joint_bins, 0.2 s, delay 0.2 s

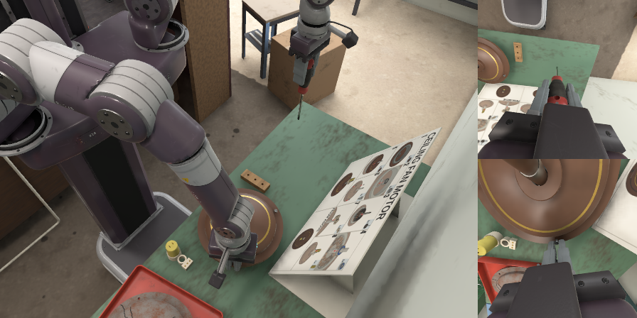R joints -18 58 27 71 0 24 -102, 475 -51 62, -1 0 -100, 86 50 -1, 8. L joints 31 12 33 101 0 34 145, 361 370 271, 0 0 -100, 5 100 0, 33. Torso joints 853. Base. Camera 679 -282 865, -38 47 -80, 78 63 0

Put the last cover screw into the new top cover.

128 129 128 127 128 128 128 0 128 128 128 128 128 128 128 63 128 128 128 128
